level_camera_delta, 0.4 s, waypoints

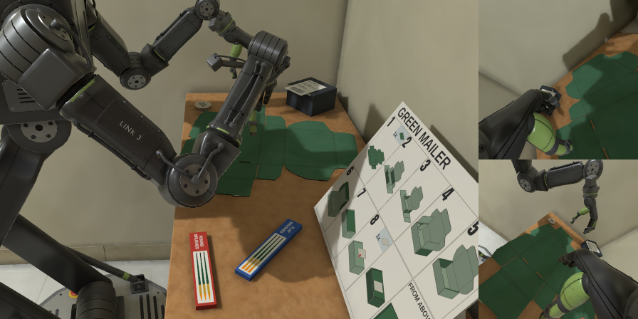R 34 464 934, 0 100 0, -9 0 100, 96, tips 15 -12 123, 21 106 124, 4 106 125, -13 107 122, -28 104 102. L 36 469 1245, 7 100 0, -100 7 -2, 70, tips 15 -6 125, 21 -90 126, 4 -91 125, -12 -91 122, -28 -94 108. Base. Camera 1422, 1 52 85, 100 -2 0

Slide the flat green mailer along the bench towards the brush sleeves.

R500500500i500500500 L456593547500516495502t500503500i500499500m500501500r500500500l500501500 B500500500
